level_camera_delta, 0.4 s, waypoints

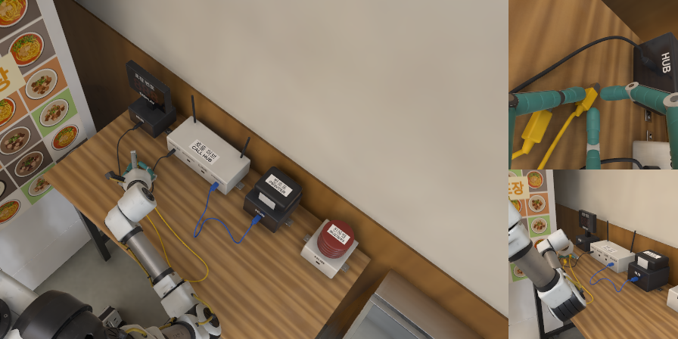R -251 1313 778, -19 59 78, 77 -40 49, 19, tips 0 -16 198, 14 8 197, -13 7 198. Base. Camera 1335, 9 86 51, 99 -10 0

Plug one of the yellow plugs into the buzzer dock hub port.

R500505501500501499510t500495501i505502502m495503502 B500500500
